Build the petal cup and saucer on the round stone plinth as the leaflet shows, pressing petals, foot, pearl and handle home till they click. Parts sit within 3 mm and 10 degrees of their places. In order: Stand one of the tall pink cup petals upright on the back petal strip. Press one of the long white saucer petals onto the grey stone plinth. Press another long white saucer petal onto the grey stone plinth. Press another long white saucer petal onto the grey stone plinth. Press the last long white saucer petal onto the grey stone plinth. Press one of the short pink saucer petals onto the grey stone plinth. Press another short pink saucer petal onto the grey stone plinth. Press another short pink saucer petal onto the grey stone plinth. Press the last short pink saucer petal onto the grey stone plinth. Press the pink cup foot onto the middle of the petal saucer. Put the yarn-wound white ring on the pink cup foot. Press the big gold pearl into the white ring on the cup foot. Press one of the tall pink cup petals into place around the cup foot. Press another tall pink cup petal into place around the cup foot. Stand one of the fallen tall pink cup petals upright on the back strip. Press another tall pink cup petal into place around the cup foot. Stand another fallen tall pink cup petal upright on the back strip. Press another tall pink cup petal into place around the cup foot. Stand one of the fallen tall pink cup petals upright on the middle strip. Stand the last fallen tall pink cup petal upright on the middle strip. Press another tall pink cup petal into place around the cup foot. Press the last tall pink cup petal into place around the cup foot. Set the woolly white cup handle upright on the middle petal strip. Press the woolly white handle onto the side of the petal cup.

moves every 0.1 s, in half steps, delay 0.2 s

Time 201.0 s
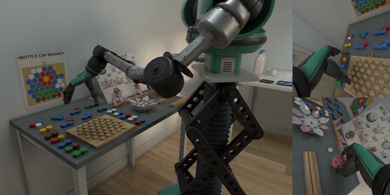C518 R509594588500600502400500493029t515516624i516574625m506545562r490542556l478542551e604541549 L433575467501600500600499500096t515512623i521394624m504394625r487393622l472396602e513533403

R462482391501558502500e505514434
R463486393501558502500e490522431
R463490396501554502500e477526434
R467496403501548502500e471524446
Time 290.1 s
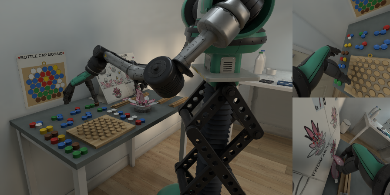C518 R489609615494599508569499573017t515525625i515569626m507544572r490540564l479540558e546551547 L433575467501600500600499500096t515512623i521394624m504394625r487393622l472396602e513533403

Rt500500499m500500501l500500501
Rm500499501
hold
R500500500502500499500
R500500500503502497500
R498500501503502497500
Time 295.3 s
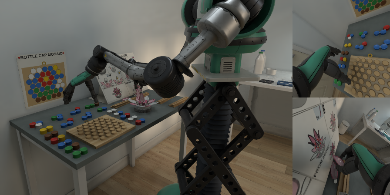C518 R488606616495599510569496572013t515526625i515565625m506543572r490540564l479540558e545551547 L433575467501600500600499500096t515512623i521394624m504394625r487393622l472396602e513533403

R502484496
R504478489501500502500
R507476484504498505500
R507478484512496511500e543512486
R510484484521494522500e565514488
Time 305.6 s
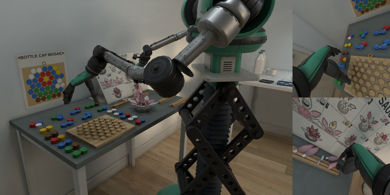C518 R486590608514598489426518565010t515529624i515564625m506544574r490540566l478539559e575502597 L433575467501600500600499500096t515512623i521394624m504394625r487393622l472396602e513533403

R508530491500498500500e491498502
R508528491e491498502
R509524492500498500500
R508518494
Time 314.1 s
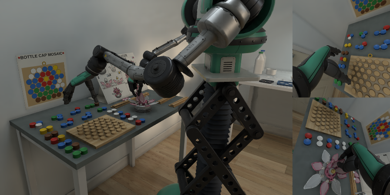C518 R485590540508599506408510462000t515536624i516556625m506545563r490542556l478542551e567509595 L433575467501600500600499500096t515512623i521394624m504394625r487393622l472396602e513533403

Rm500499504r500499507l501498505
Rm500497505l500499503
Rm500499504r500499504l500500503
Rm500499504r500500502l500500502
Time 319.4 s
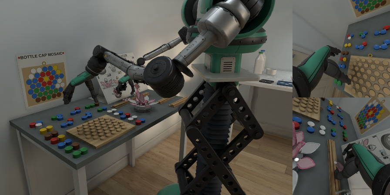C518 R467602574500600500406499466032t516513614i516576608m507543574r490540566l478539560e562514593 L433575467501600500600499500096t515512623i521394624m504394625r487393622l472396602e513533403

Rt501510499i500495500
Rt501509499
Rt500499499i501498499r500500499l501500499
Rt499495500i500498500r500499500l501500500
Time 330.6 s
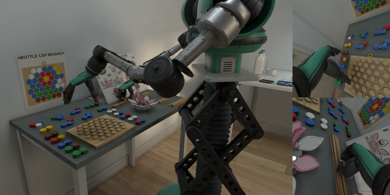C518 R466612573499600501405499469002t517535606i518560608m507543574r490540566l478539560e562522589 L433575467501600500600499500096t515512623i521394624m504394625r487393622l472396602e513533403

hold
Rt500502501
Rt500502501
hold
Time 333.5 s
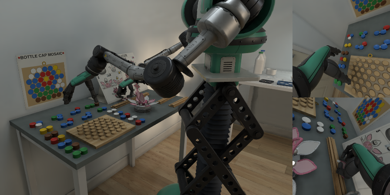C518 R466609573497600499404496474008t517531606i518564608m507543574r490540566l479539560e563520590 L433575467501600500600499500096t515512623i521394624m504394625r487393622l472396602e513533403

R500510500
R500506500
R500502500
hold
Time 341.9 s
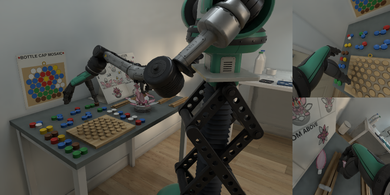C518 R500612607503600503560496580000t517535606i519555608m507544564r490542558l478541552e562550557 L433575467501600500600499500096t515512623i521394624m504394625r487393622l472396602e513533403

R500498500
hold
hold
hold
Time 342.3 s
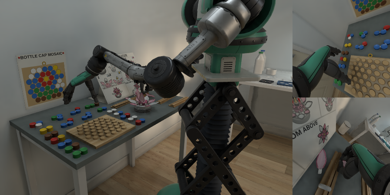C518 R499612607503600503560496580000t517535606i519555608m507544564r490542558l478541552e562550557 L433575467501600500600499500096t515512623i521394624m504394625r487393622l472396602e513533403

hold
hold
Rt500502499i500498499
R500498500t500500499i500499500
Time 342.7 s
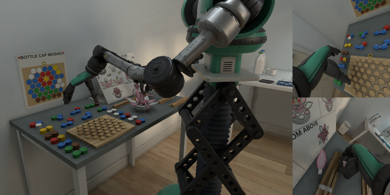C518 R500612607503600503560496580000t517535606i519555608m507544564r490542558l478541552e562550557 L433575467501600500600499500096t515512623i521394624m504394625r487393622l472396602e513533403

Rt500499500i500501500
Rt500498500i500502500
Rt500497501i500503500
Rt500494502i499508500m500499504r500500502l500499502
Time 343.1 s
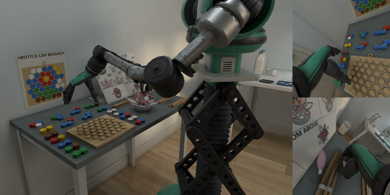C518 R499612607503600503560496580001t517534606i519555608m507544564r490542558l478541552e562550557 L433575467501600500600499500096t515512623i521394624m504394625r487393622l472396602e513533403

Rt500496500m500500506l500499504
Rt500499500m500500506r500499506l500499503
Rm499500506
Rr500499505l500500502
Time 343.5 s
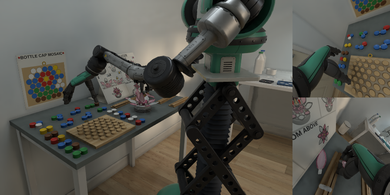C518 R500612607503600503560496580009t517529606i518563608m507544570r490541560l478540555e562550557 L433575467501600500600499500096t515512623i521394624m504394625r487393622l472396602e513533403

Rr500500502
R500498500r500500502
Rm500500501l501500502
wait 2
R500492500t500498500i500501500l500500501
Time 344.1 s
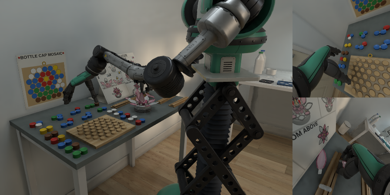C518 R499612607503600503560496580008t517530607i518564608m506543574r490540566l478540558e562550557 L433575467501600500600499500096t515512623i521394624m504394625r487393622l472396602e513533403

R502484499
R502472499
R503464495t500498500i499502499l501499501
R511456485t500496500i499505499
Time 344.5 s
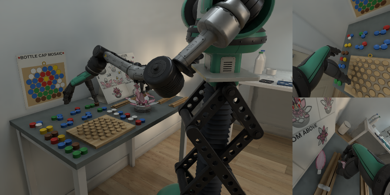C518 R500609607503600503560496580010t517529607i518565608m506543574r490540566l478540559e563550557 L433575467501600500600499500096t515512623i521394624m504394625r487393622l472396602e513533403

R521454475500498500500
R526458468497486497500
R526466468495472494500
R521476475494456489500
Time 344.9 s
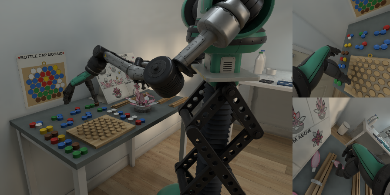C518 R503600603504600503557496582016t517525606i517569607m506543574r490540566l479539560e569550557 L433575467501600500600499500096t515512623i521394624m504394625r487393622l472396602e513533403

R513484481493444488500e557474531
R510488484493438485500
R510490484494436484500
R510490481497436484500
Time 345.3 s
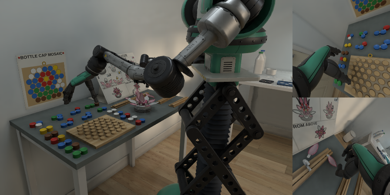C518 R507596599511599501524496597017t517525607i517570607m506543574r490540566l479539560e580545562 L433575467501600500600499500096t515512623i521394624m504394625r487393622l472396602e513533403

R510490481499436486500
R510488484500436484500e546452540
R510490484503436485500e543446542
R510490484504436486500
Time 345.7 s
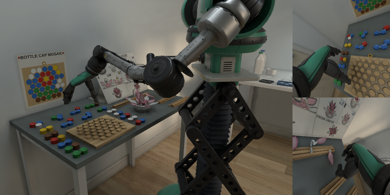C518 R509593595521597509472497596017t517525607i517570607m506543574r490540566l479539560e590537569 L433575467501600500600499500096t515512623i521394624m504394625r487393622l472396602e513533403

R512492483504436486500
R512490483507436486500
R513490481508436488500
R513490481510436490500
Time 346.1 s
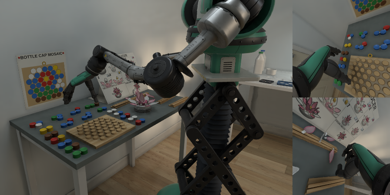C518 R511591593524594524432498574017t517525607i517570607m506543574r490540566l479539560e598525576 L433575467501600500600499500096t515512623i521394624m504394625r487393622l472396602e513533403

R513492481511436491500e542450504
R514492483512436493500e553470477
R514492486513438494500e561480460
R509494495513436497500e553480461
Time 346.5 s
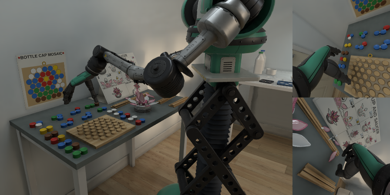C518 R513590590517591539409499541017t517525607i517570607m506543574r490540566l479539560e606515577 L433575467501600500600499500096t515512623i521394624m504394625r487393622l472396602e513533403

R502500506514436499500e541476474
R499506514516436500500e530480480
R497508515514438501500e525490477
R496508514513444503500e521500475
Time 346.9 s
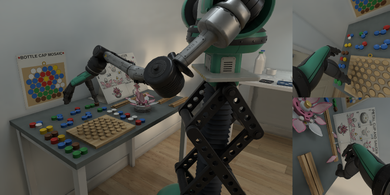C518 R513589591498585552400500497017t517525607i517570607m506543574r490540566l479539560e615511572 L433575467501600500600499500096t515512623i521394624m504394625r487393622l472396602e513533403

R496506514511450504500e515504480
R497504513511456504500e508500491
R499504514509462505500e502502496
R499504514509468505500e498498504
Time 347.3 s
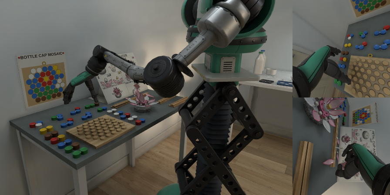C518 R512591594475581554409500458017t517525607i517570607m506543574r490540566l479539560e618511568 L433575467501600500600499500096t515512623i521394624m504394625r487393622l472396602e513533403

R497504513508472504500e496496508
R499504511507472502500e492496512
R497504513507470502500e492504506
R496504514508466504500e496532483
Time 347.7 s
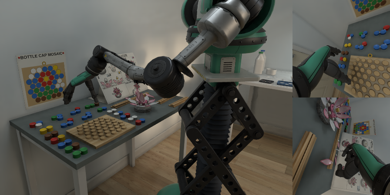C518 R511591596463578551418500442017t517525607i517570607m506543574r490540566l479539560e618511569 L433575467501600500600499500096t515512623i521394624m504394625r487393622l472396602e513533403

R495502512507466505500e497556461
R496496508505470506500e494558458
R498496504504476505500e493544467
R501496502503484503500e494530477
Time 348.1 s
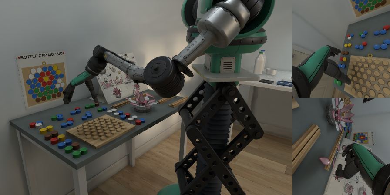C518 R510591598450574545433500425017t517525607i517570607m506543574r490540566l479539560e617519563 L433575467501600500600499500096t515512623i521394624m504394625r487393622l472396602e513533403

R501498502501492502500
R502500499500496500500
R500498500
R500498500
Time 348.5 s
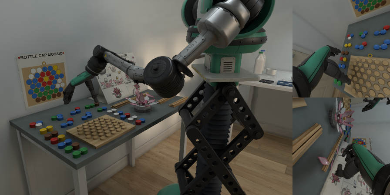C518 R510591598445572542440500420017t517525607i517570607m506543574r490540566l479539560e616523560 L433575467501600500600499500096t515512623i521394624m504394625r487393622l472396602e513533403

hold
Rt500499500i500500501
Rt500496506i499505508
Rt501485515i498517516
Rt501475517i498529515
Rt499470511i500529508
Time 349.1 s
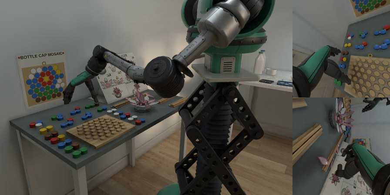C518 R510591598445572541440500420020t517522610i516573613m506543574r490540566l479539560e616523560 L433575467501600500600499500096t515512623i521394624m504394625r487393622l472396602e513533403

Rt499478503
Rt498488499i501507499
Rt498495499
hold
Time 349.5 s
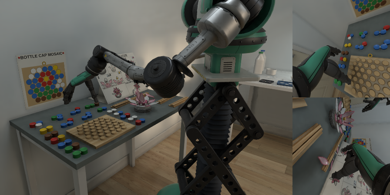C518 R510591598445572541440500420069t517490624i516605624m506543574r490540566l479539560e616523560 L433575467501600500600499500096t515512623i521394624m504394625r487393622l472396602e513533403

hold
hold
hold
R500508500t500504501i499492501e497512490
R502516499t500510501i499487501e492524481
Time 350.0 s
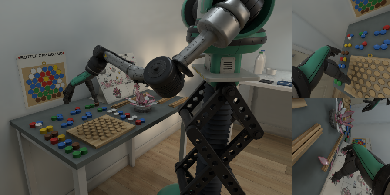C518 R510591598445572541440500420071t515488623i516605624m506543574r490540566l479539560e616523560 L433575467501600500600499500096t515512623i521394624m504394625r487393622l472396602e513533403

R503526497t500514501i500484501e488532473
R503532497t500512501i500487501e488528479
R502534499i500487500
R498530501t500504498i500488500
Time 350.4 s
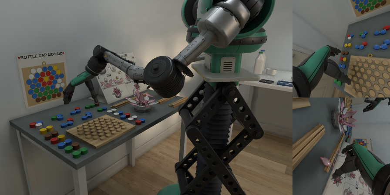C518 R510596598445572541440500420047t515503625i515587626m506543574r490540566l479539560e614528556 L433575467501600500600499500096t515512623i521394624m504394625r487393622l472396602e513533403

R498520501t500508499i500489500
R498510501t500510500i500495500
R498502501t500512500i500496500
Rt500501500
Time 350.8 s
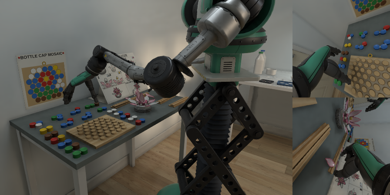C518 R510600598445572541440500420035t515510624i515576626m506543574r490540566l479539560e612531555 L433575467501600500600499500096t515512623i521394624m504394625r487393622l472396602e513533403

Rt500503500i500493499m500500499r500500499l500501499
R500500500i500499500m500501500r501500500l500501500
Rt500505500r500500501
Rt500505500m500500501r500500501
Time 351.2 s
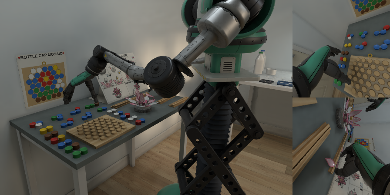C518 R510600598445573541440500420028t515515625i515571625m506543573r490540565l479539559e612531555 L433575467501600500600499500096t515512623i521394624m504394625r487393622l472396602e513533403

R500500500i500497500r500500499l500499500
R500504503500498500500t500501500i500499500r500500499
R500508503t500501500i500501500
R498510504501496502500r500500501
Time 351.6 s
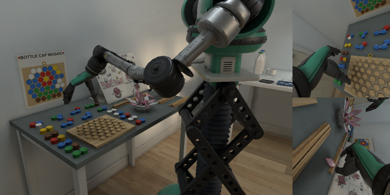C518 R510601598445573541440500420024t515519625i515572625m506543574r490540565l478539560e611531556 L433575467501600500600499500096t515512623i521394624m504394625r487393622l472396602e513533403

R498510504501496502500
R499510506500496500500
R498510504500496500500
R498512504
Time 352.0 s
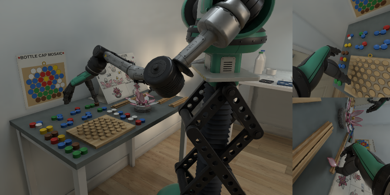C518 R509603599443572540443500418024t515519625i515574625m506543574r490540566l478539560e610533556 L433575467501600500600499500096t515512623i521394624m504394625r487393622l472396602e513533403

R497510505501498502500
R497510505500498500500
R495510504500498500500
R495510504500498500500
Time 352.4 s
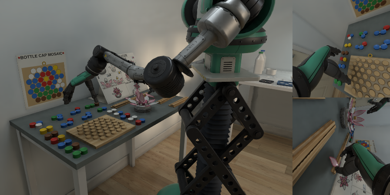C518 R509605600442572539444500417024t515519625i515574625m506543574r490540566l478539560e608534556 L433575467501600500600499500096t515512623i521394624m504394625r487393622l472396602e513533403

R495510504500498500500
R495508504
R495510504
R494510505
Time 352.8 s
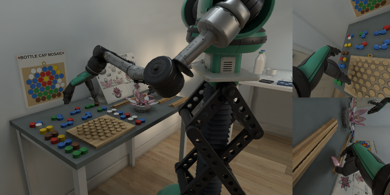C518 R508607601442572538445500417024t515519625i515574625m506543574r490540566l478539560e606535557 L433575467501600500600499500096t515512623i521394624m504394625r487393622l472396602e513533403

R494508505
R494508505
R494508505500498500500
R494508505
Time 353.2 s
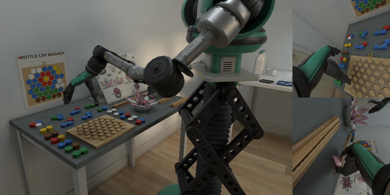C518 R506609602442572538445500417024t515519625i515574625m506543574r490540566l478539560e604537558 L433575467501600500600499500096t515512623i521394624m504394625r487393622l472396602e513533403

R495508504
R496508501
R498510501
R500510500
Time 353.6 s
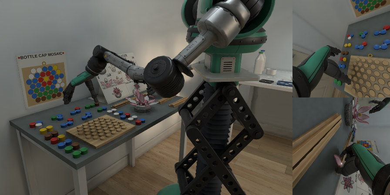C518 R505611602441572538445499416024t515519625i515574625m506543574r490540566l478539560e601538558 L433575467501600500600499500096t515512623i521394624m504394625r487393622l472396602e513533403

R500510500
R500498500
Rt501500500
hold
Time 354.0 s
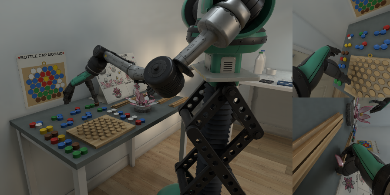C518 R505612602441571538445499416024t514519624i515574625m506543574r490540566l478539560e601538558 L433575467501600500600499500096t515512623i521394624m504394625r487393622l472396602e513533403

hold
hold
hold
hold
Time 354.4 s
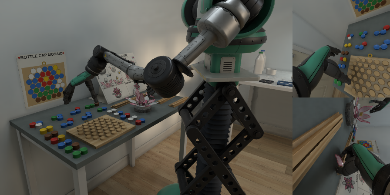C518 R505612603441572538445500416024t515519624i515574625m506543574r490540566l478539560e601538558 L433575467501600500600499500096t515512623i521394624m504394625r487393622l472396602e513533403

R500500500501500502500
hold
hold
R500498500
Rt500505500i500495500
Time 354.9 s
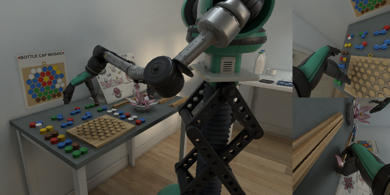C518 R505612603441571538445500416024t515519624i515574625m506543574r490540566l478539560e601538558 L433575467501600500600499500096t515512623i521394624m504394625r487393622l472396602e513533403

hold
Rt500505500i500495500
Rt500505500i500495500
Rt500504500i500495500
Rt500504500i500495500
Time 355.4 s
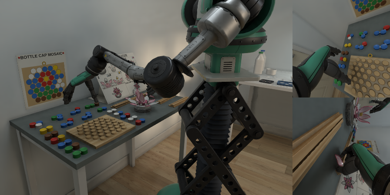C518 R505611603441571538445500416017t515524624i515570626m506543574r490540566l478539560e601538558 L433575467501600500600499500096t515512623i521394624m504394625r487393622l472396602e513533403

Rt500505500i500495500
Rt500502499i500497499r500500499
Rm500500498r500500498l501501499
Rl501501498
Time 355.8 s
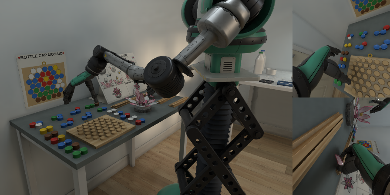C518 R505611603441571538445500416012t515527625i515566626m506543574r490540566l478539560e601538558 L433575467501600500600499500096t515512623i521394624m504394625r487393622l472396602e513533403

Rm500500498r500500498
Rm500500498
hold
R500498500
R500496500
R500492500
R500488500
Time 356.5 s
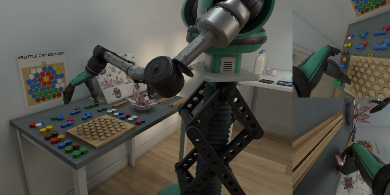C518 R505611603441571538445500416013t515527624i515566625m506543571r490540564l479540558e601538558 L433575467501600500600499500096t515512623i521394624m504394625r487393622l472396602e513533403

R500484500
R500484500
R500486500
hold
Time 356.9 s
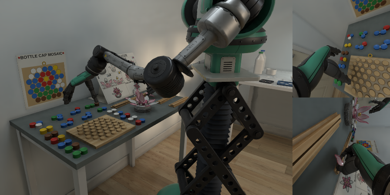C518 R505608603441571538445500416013t515527624i515566625m506543571r490540564l479540558e603537558 L433575467501600500600499500096t515512623i521394624m504394625r487393622l472396602e513533403

hold
R500498500
hold
hold
hold
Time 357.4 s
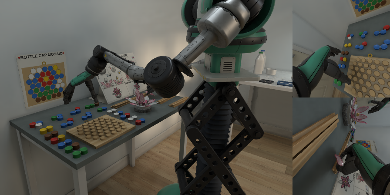C518 R505607603441571538445500416013t515527624i515566625m506543571r490540564l479540558e603537558 L433575467501600500600499500096t515512623i521394624m504394625r487393622l472396602e513533403

R499494498
R496486501
R490476503500502500500
R485474504499506498500
R486480501495516494500
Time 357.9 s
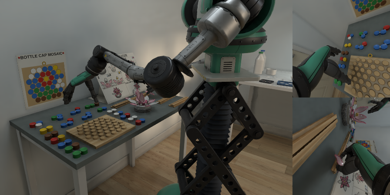C518 R505606603441571538445500416013t515527624i515566625m506543571r490540564l479540558e604536559 L433575467501600500600499500096t515512623i521394624m504394625r487393622l472396602e513533403

R489488499492528491500
R490492498490538488500
R492490499486546486500
R489490496481552487500
